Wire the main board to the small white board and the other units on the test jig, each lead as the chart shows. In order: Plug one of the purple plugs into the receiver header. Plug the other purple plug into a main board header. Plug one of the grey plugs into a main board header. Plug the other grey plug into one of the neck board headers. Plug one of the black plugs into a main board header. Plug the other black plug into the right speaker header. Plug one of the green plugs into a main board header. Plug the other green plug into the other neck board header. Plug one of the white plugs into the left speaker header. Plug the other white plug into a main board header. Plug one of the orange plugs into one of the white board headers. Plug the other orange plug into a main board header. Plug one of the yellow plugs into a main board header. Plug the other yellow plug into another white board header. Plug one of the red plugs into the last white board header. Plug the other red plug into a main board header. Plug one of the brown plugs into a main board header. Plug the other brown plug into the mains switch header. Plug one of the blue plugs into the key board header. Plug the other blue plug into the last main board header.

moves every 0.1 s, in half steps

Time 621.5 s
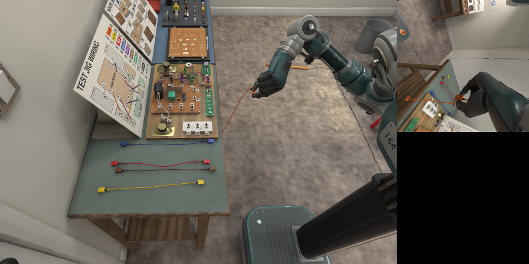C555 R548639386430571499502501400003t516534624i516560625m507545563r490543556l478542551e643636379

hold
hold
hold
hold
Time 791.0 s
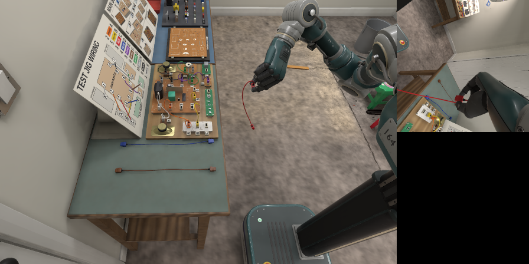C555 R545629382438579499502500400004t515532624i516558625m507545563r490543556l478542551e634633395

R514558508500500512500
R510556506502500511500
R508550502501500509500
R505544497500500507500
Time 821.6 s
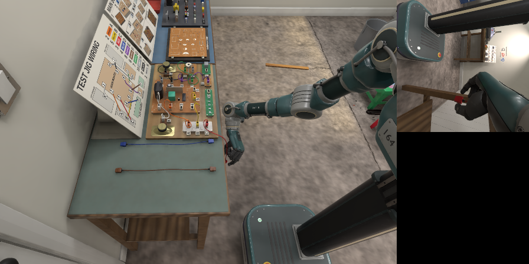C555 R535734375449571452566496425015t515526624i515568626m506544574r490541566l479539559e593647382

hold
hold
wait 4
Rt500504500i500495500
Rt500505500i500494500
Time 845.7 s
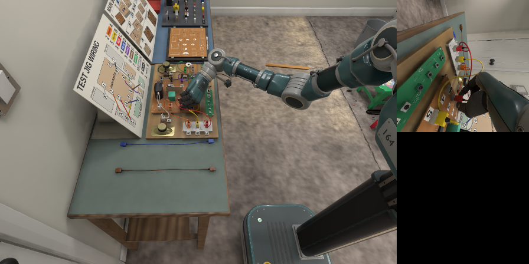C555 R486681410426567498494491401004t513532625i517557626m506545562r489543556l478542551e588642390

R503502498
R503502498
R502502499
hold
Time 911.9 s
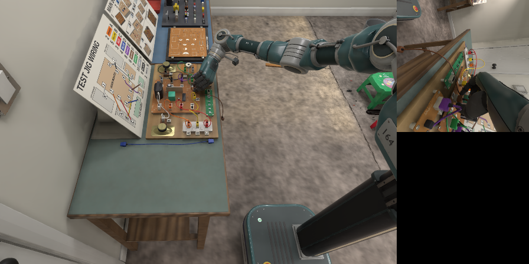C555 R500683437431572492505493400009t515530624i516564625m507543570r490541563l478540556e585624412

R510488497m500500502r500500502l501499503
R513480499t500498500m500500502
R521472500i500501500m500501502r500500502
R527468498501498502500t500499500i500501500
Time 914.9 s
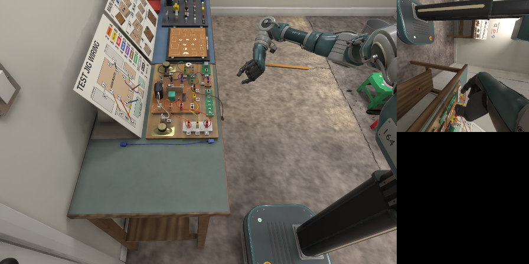C555 R549671438425561474533500406017t515525624i515569625m507544574r490541566l479539559e625620414

hold
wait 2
R501498495 B500499500
R499498491 B500497500
R500500488 B500496500
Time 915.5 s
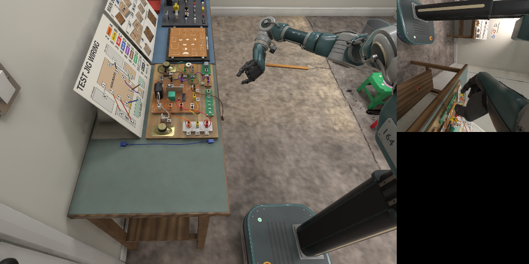C555 R549671438425561474533500406017t515525624i515569625m507544574r490541566l479539559e625620414

R502500487 B500494500
R502498483 B500493500
R501498481 B500492500
R500500479 B500491500
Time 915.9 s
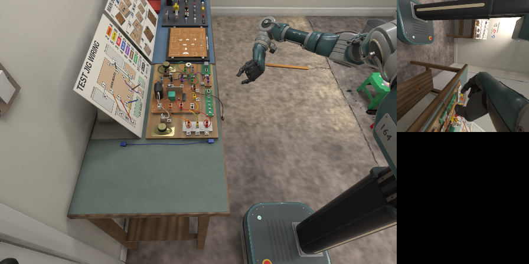C555 R549671438425561474533500406017t515525624i515569625m507544574r490541566l479539559e627621416

R500500477 B500489500
R501500474 B499488500
R502500471 B499487500
R501498469 B500486500
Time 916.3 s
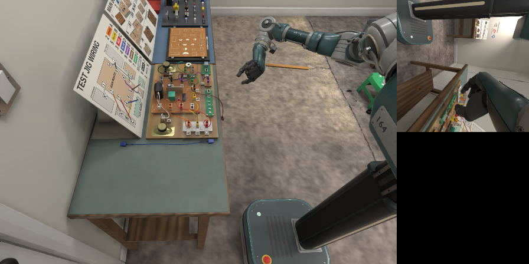C555 R549671438425561474533500406017t515525624i515569625m507544574r490541566l479539559e630622418

R501498469 B500485500
R500500468 B500485500
R500498468 B500485500
R501498465 B500484500
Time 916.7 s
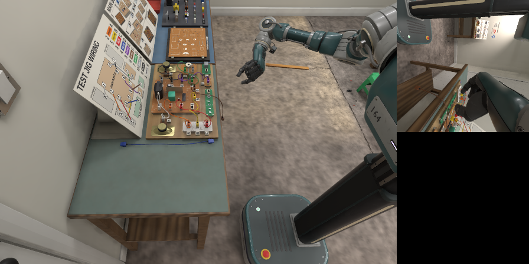C555 R549671438425561474533500405017t515525624i515569625m507544574r490541566l479539559e634624422

R501500465 B499483500
R501500465 B499483500
R501500465 B500484500
R501498465 B500484500
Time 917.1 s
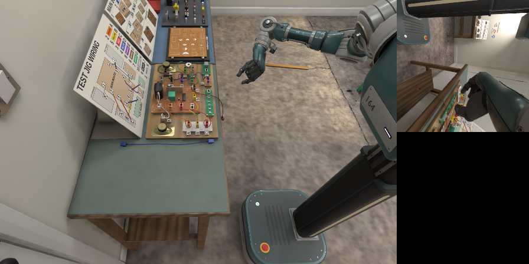C555 R549671438425561474533500406017t515525624i515569625m507544574r490541566l479539559e638625426

R499498466 B500484500
R500500468 B500484500
R501500469 B500485500
R501500469 B499485500
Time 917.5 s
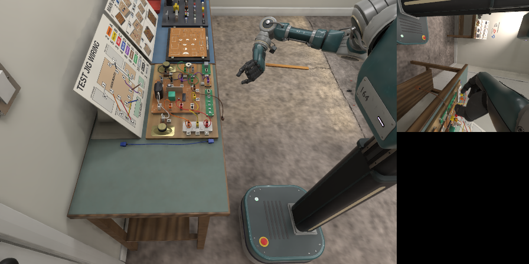C555 R549671438425561474533500405017t515525624i515569625m507544574r490541566l479539559e640626430

R501498469 B499486500
R500498472 B500487500
R499500475 B500488500
R499500475 B500489500
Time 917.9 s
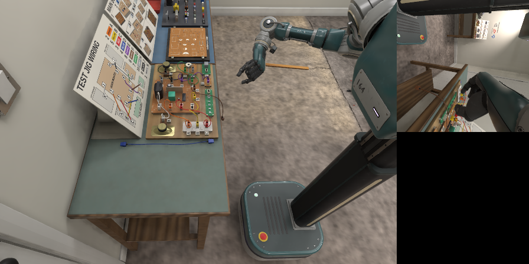C555 R549671438425561474533500405017t515525624i515569625m507544574r490541566l479539559e643626434

R500500479 B500491500
R499498482 B500492500
R500498484 B500493500
R502500487 B500494500
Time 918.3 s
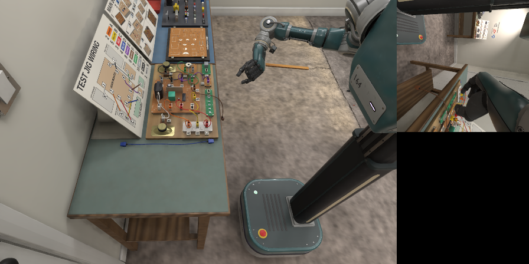C555 R549671438425561474533500406017t515525624i515569625m507544574r490541566l479539559e644627436

R501500490e499506494 B500496500
R500500493 B500498500
hold
hold
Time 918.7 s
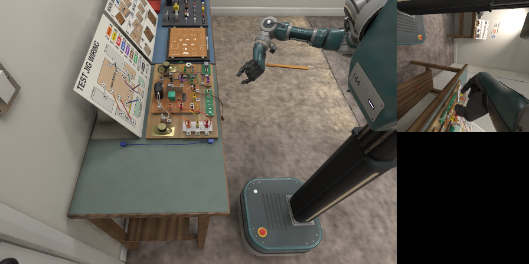C555 R549671438425561474533500406017t515525624i515569625m507544574r490541566l479539559e644628436

R499502498
R500514500e497514502
R500530500e498532501
R499544498e498542501
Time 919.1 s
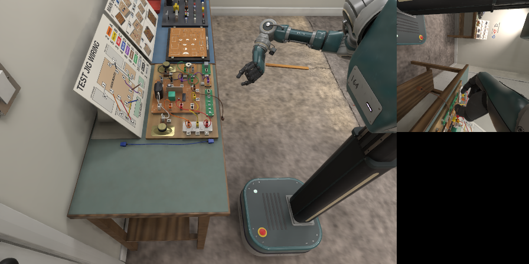C555 R549675438425561474533500406017t515525624i515569625m507544574r490541566l479539559e644631436

R499550498e496544500
R499546498e497542502
R501540497e498542501
R501536497e499540503
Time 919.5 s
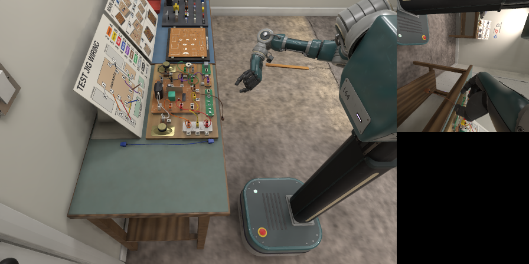C555 R549685438425561474533500406017t515525624i515569625m507544574r490541566l479539559e644640435

R499526498e500538504
R499512498
hold
hold
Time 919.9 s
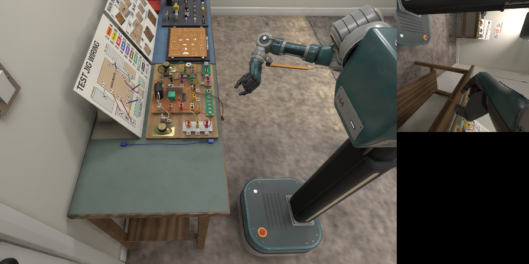C555 R549688438425561474533500406017t515525624i515569625m507544574r490541566l479539559e644645436

hold
hold
R499506498502498499500
R498512497502494496500
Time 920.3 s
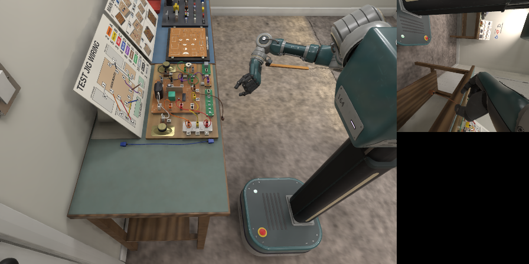C555 R549689438426562473534500406017t515525624i515569625m507544574r490541566l479539559e644645436

R495520496502490496500
R494526497504486495500
R493534495505482493500
R494540494506480490500
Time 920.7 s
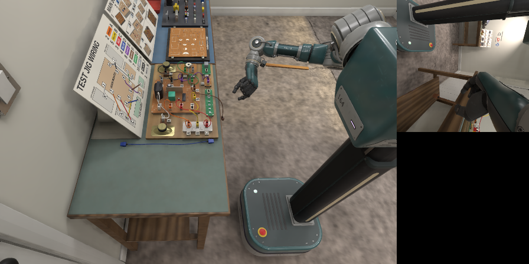C555 R548696437433566467545501411017t515525624i515569625m507544574r490541566l479539559e639645440

R493542492507478492500
R492540493507478492500
R489538493505482493500
R488536491505484493500
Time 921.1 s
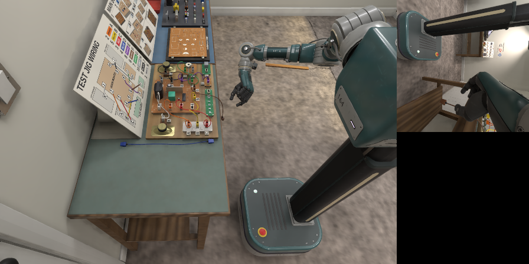C555 R546705436442571460558501418017t515525624i515569625m507544574r490541566l479539559e630645445

R486536487504488495500
R481536488504492495500
R478534485
R477530483502498499500
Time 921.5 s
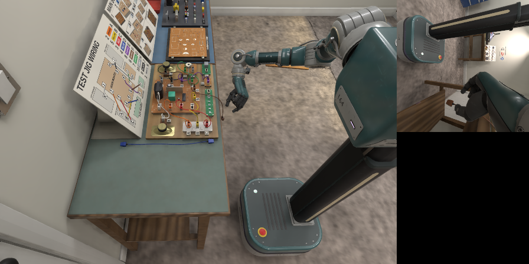C555 R542713433446573458562501422017t515525624i515569625m507544574r490541566l479539559e622648445

R478524482
R482520485e476518486
R487514489
R491510489
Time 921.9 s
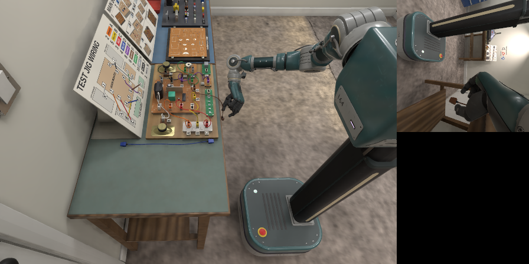C555 R538717430446574458562501422017t515525624i515569625m507544574r490541566l479539559e617651443

hold
R499500498
hold
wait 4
R501502497
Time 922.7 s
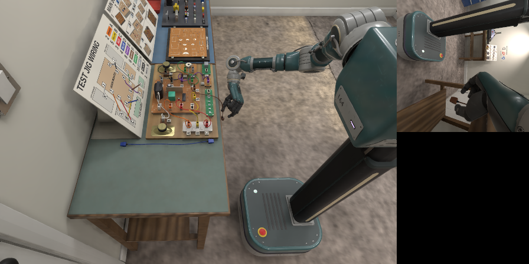C555 R537718430446574459562501422017t515525624i515569625m507544574r490541566l479539559e616652443

R497504495499498503500
R494506494
R494508494
R496508493498498501500t500502500i500498500
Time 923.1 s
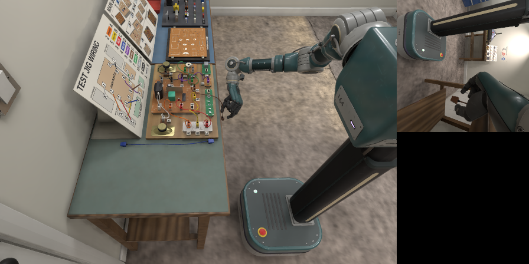C555 R536719429446573458563502422017t515525624i515569625m507544574r490541566l479539559e615652442

R496506493499496503500t501506499i501494499m500500498r500500498l500500499
R494506494t500501500i500499500m499500500r500500499l501500500
R493506492
R495506491m500500501r500500501l500500501
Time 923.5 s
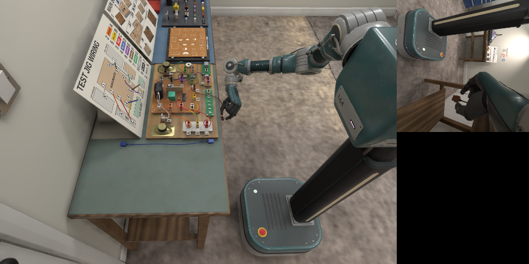C555 R535721428446572456564502423013t515527624i516567625m506544574r490541565l479539559e613653441

R495506491
R494506494501498502500t500501500i500499500
R494506494t500506499i500494499m500500499r500500499l500500499
R497506495500500500500t500501500i500499500m499500500r501500500l501500500
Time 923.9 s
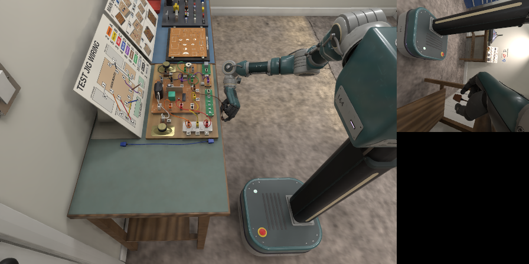C555 R533722427446572456565503424012t515528624i516566625m506544574r490541566l478539560e611654441

Rm500500501
Rm500500501
hold
Rr499500500
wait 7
Rt500503500i500497500
Rt500504500i500496500
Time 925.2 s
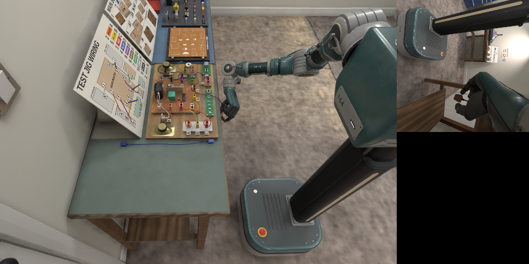C555 R533723427446572456565502424012t515528624i516566625m506543575r490540566l479539560e611654440

Rt500504500i500496500
Rt500504500i500496500
Rt500503500i500496500
Rt500504500i500495500
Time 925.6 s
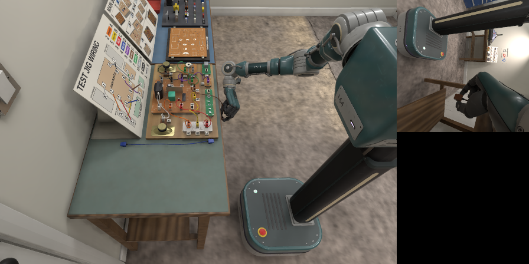C555 R533723427446572456565502424005t515532624i516561626m506543575r490540566l479539560e611654440

Rt500503499i500496499
Rt500507498i501492497m500500498r500500498l500500498
Rt501510497i502490496m500500497r500500497l500500497
Rt501512497i502489497m500500497r500500497
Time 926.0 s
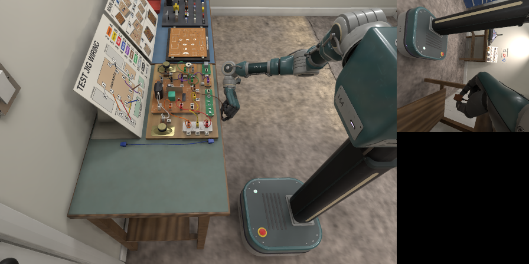C555 R533723427446572456565502424004t515532624i516559625m506544573r490540564l479539558e611654440

Rm500500497r500500497l501500497
Rt501511497m500500497r500500497
Rt502514496i502486495m500500497r500500497l501501498
Rt502515495m500500497r500500497l500500498
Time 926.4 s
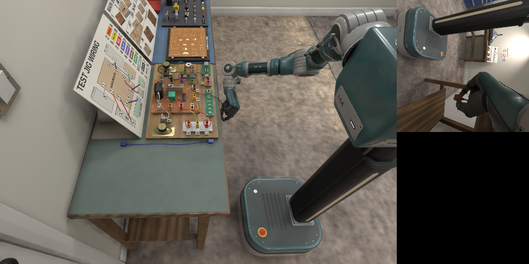C555 R533723427446572456565502424003t515533624i516559626m506544569r490540560l479539555e611654440

Ri502485494m500500497l500500498
Rm500500497r500501497l500500498
hold
Ri502486495m500500497l500501499
hold
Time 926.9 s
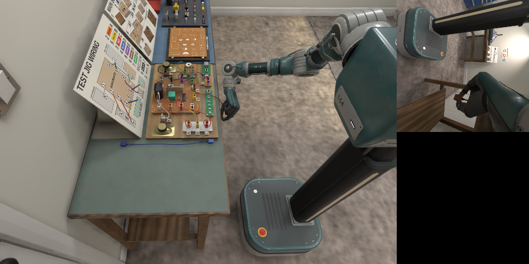C555 R533723427446572456565502424003t515533624i516559625m506544565r490541557l479540552e611654440

Rm500501498r500501499l500501499
hold
hold
R504494500t501515495r500501499l500501499
R509488499
